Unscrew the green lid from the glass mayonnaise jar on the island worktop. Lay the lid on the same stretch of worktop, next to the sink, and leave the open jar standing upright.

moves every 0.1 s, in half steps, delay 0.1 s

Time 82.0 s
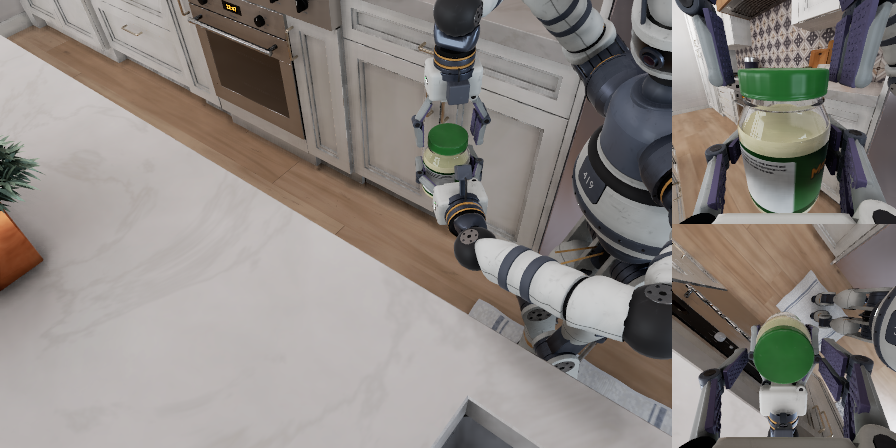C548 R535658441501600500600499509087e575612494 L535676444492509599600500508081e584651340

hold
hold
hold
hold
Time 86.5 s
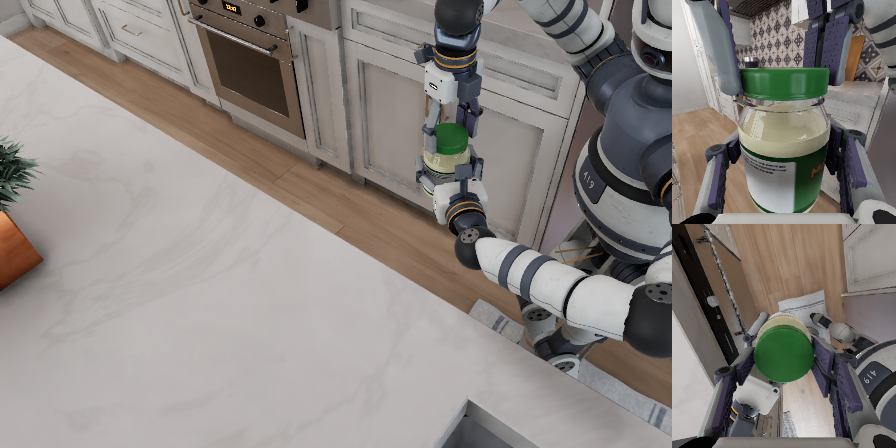C548 R535658441501600500580499559070e572614495 L535676444491509599600500509081e584651340

R502500499499468503500
R500500500500468500500
R500498500500468500500
R500500500500470500500
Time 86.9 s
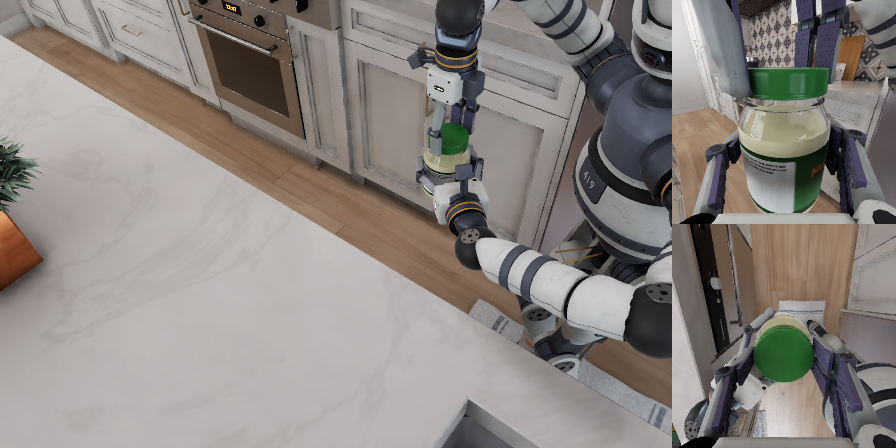C548 R535658441500600501562499579070e571615496 L535676444491509599600500509081e584651340

R500500500498470501500
R500500500498468501500
R500498500498474501500
hold
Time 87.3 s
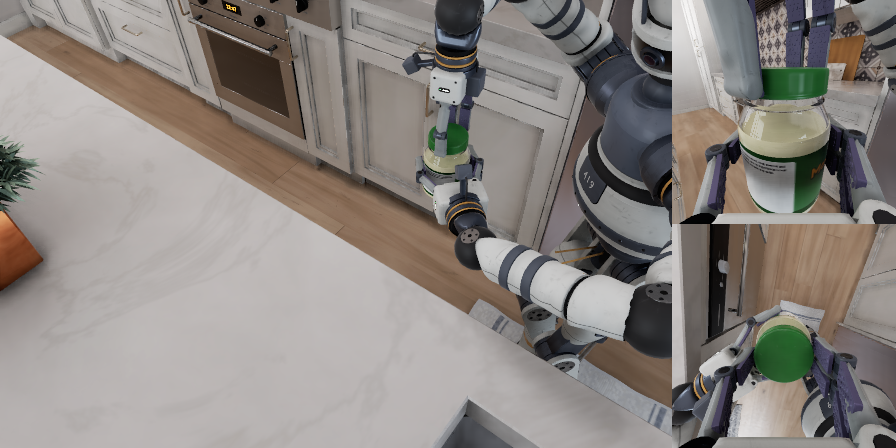C548 R535658441500600500545500589070e571616496 L535676444491509599600500509081e584651340

hold
R502500499
hold
hold
R500500500500484500500
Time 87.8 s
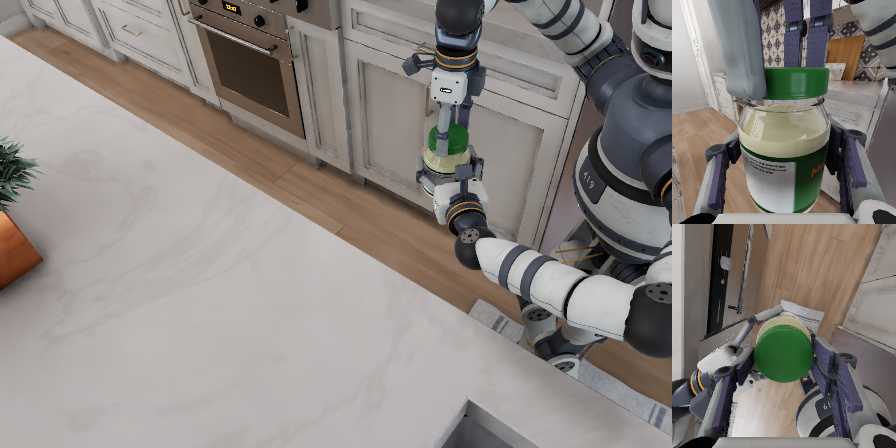C548 R536658441500600500543500590070e570616496 L535676444492509599600500508081e584651340

R500500500500454500500
R500500500500434500500
R500498500498428501500
R501498502498426501500
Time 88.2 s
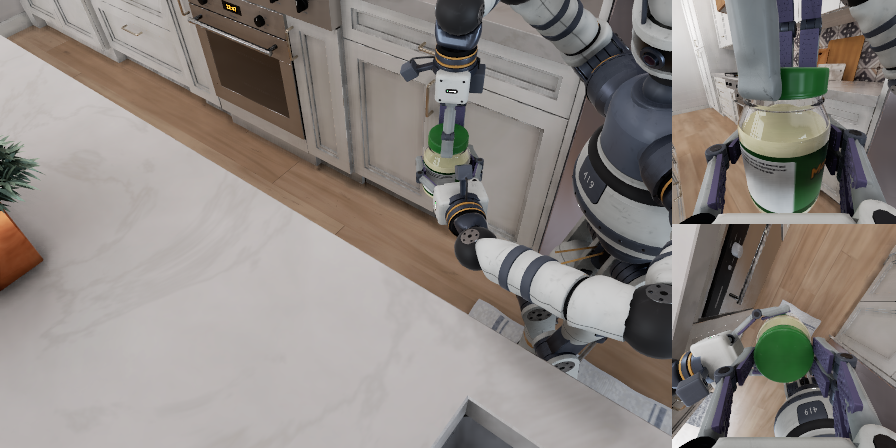C548 R536658441500600501509499600070e569617497 L535676444491509599600500509081e584651340

R501500502498426501500
R500500500500426500500
R500500500500426500500
R502498499500426500500
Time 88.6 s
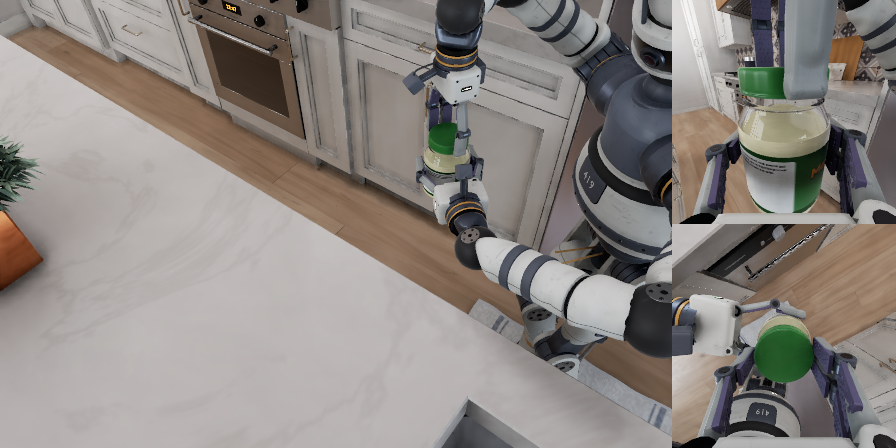C548 R536657441500600500462500593070e568619497 L535676444491509599600500509081e584651340

R503498501498444501500
R502500499499472498500
R500500500
hold
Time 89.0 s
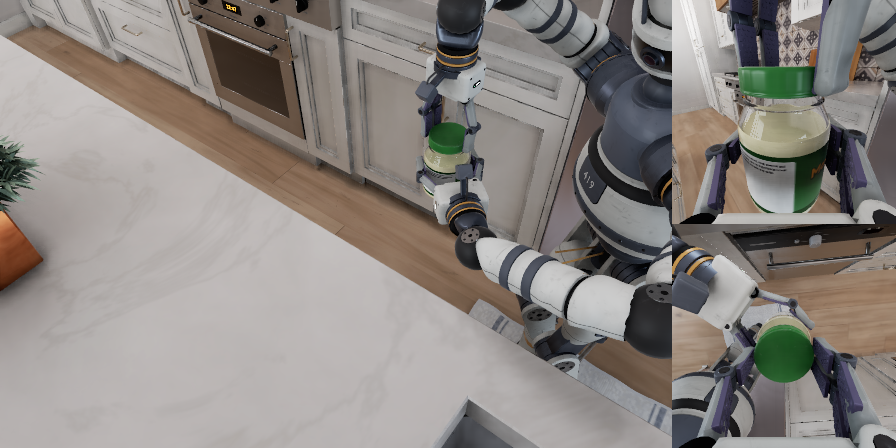C548 R536657441500600500429500571070e567620497 L535676444492509599600500509081e584651340

hold
R502498499500500500500
hold
R500498500
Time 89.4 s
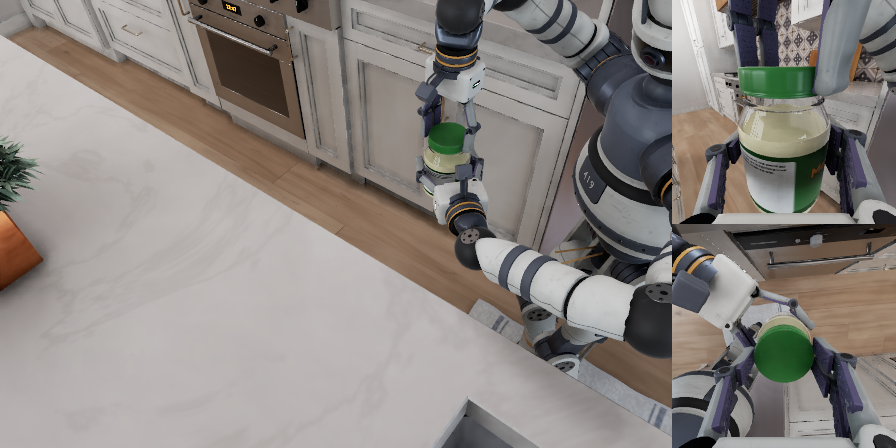C548 R536657441500600501430499571070e567620497 L535676444492509599600500508081e584651340

hold
R501496502
hold
R500500500
hold
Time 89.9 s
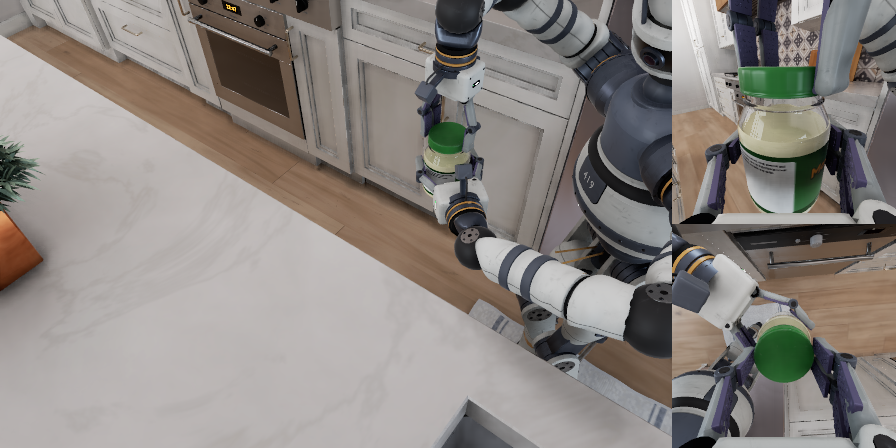C548 R535657441500600500430500571070e567620497 L535676444492509599600500508081e584651340

R500500500
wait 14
R500500500500500500517
hold
hold
hold
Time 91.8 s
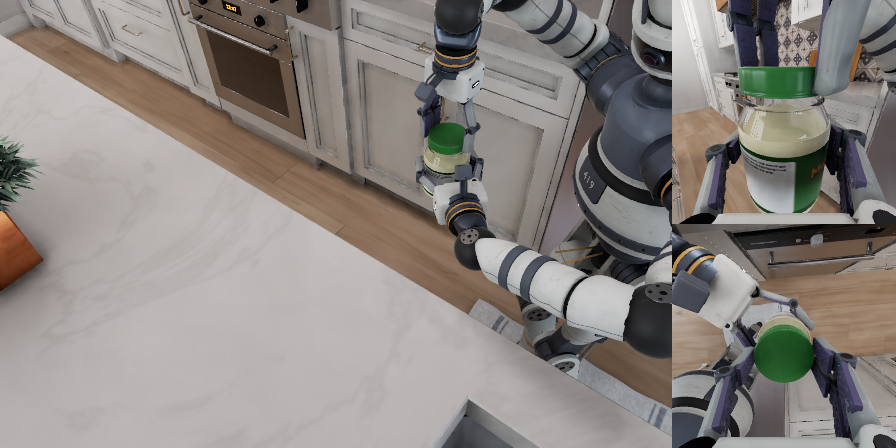C548 R535657441500600500430500571070e566620497 L535676444492509599600500508081e584651340

hold
hold
hold
hold
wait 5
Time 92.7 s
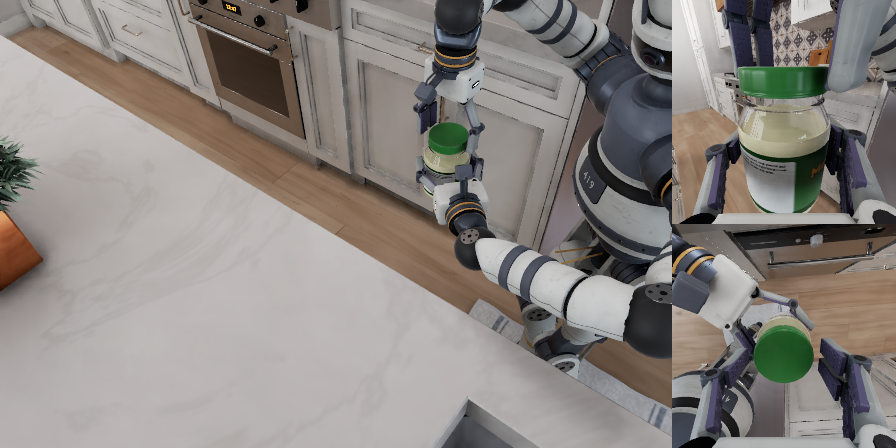C548 R535657441500600500430500571087e566620497 L535676444492509599600500508081e584651340

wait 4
R502500499500512500500
R502500499500536500500
R502500499500554500500
R500500500500562500500
R500498500500562500500
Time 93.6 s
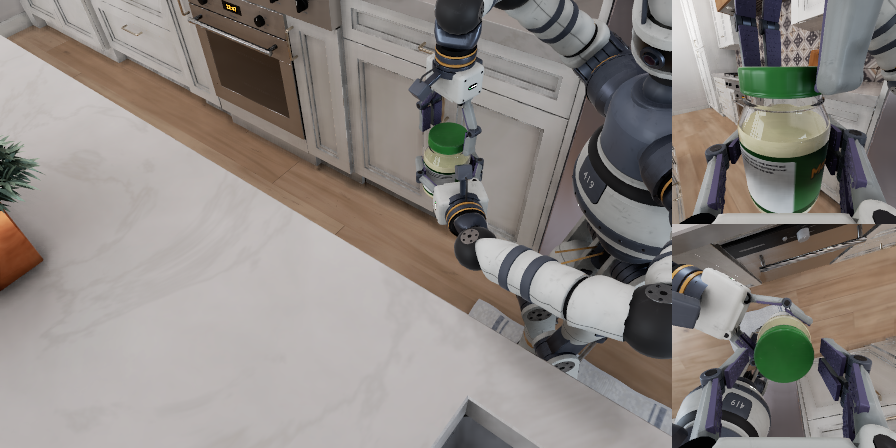C548 R535658441500600500448500585087e568619497 L535676444492509599600500508081e584651340

R500498500500562500500
R502500499500562500500
R502500499500562500500
R500500500500562500500
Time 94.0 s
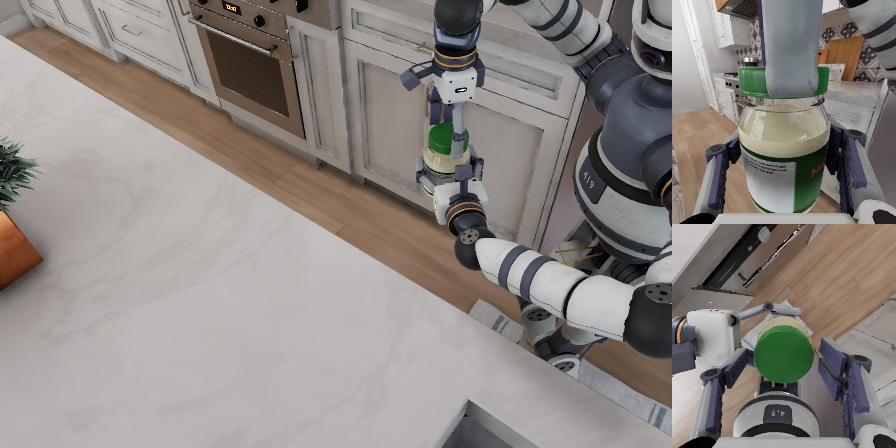C548 R535657441501600500491500600087e570617496 L535676444492509599600500508081e584651340

R500498500500562500500
R500498500500564500500
R502500499501562502500
R502500499501562502500
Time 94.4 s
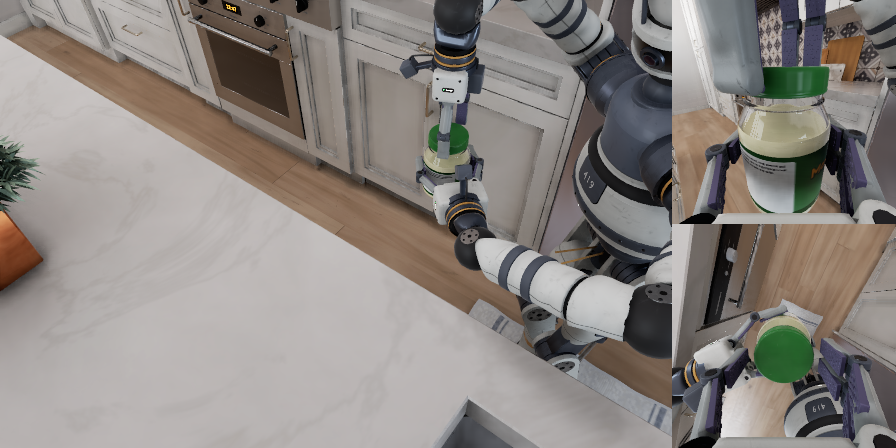C548 R535657441501600500537500593087e572615495 L535676444492509599600500508081e584651340

R500500500500562500500
R501498502500562500500
R501500502500562500500
R500500500500562500500
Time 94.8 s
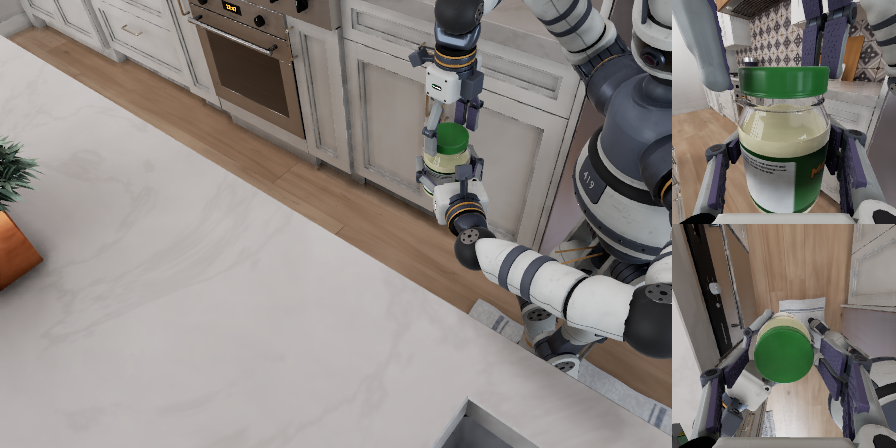C548 R535657441500600500575500566087e575612494 L535676444492509599600500508081e584651340

R500500500500562500500
R500498500500562500500
R502498499500562500500
R502500499500562500500
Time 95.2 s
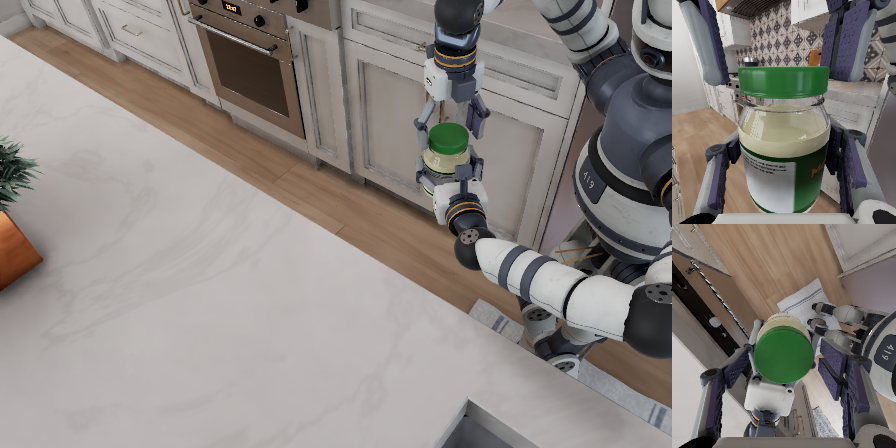C548 R535657441500600500597500525087e577610493 L535676444492509599600500508081e584651340

R500500500500562500500
R500500500500562500500
R500498500500562500500
R501500502500562500500
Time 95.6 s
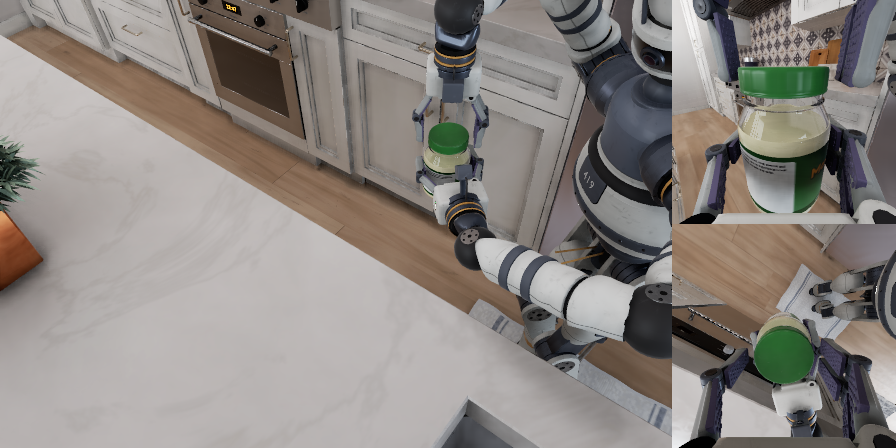C548 R535657441500600500596500474087e581608490 L535676444492509599600500508081e584651340

R501500502501562502500
R502500499501562502500
R502498499500550500500
R500498500500526500500
